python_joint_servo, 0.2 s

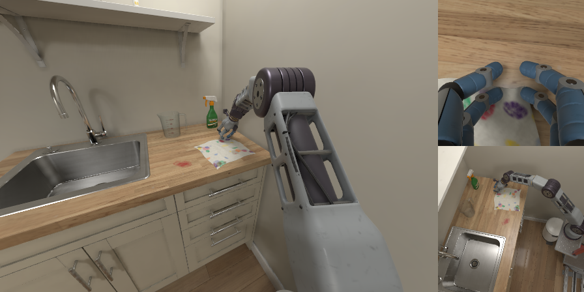R joints 9 45 66 24 41 47, 1130 -68 935, 52 18 -83, 33 -94 0, 19, tips 18 -17 147, 18 18 147, -18 20 147, -18 -19 147. Torso joints 294. Base. Head -14 28. Camera 332 167 1294, 86 -22 -47, -25 -97 0
arm.servo_j([0.165, 0.791, 1.152, 0.416, 0.717, 0.824])
arm.gripper.move(0.019)
arm.move_thumb(0.018, -0.017, 0.147)
arm.move_index(0.018, 0.018, 0.147)
arm.move_middle(-0.018, 0.020, 0.147)
arm.move_ring(-0.018, -0.019, 0.147)
torso.move(0.294)
base.move(0.000, 0.000, 0.000)
head.move(-0.249, 0.486)

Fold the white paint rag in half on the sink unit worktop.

arm.servo_j([0.161, 0.787, 1.162, 0.418, 0.710, 0.824])
arm.gripper.move(0.010)
arm.move_thumb(0.018, -0.011, 0.147)
arm.move_index(0.018, 0.013, 0.147)
arm.move_middle(-0.018, 0.015, 0.147)
arm.move_ring(-0.018, -0.014, 0.147)
head.move(-0.251, 0.487)
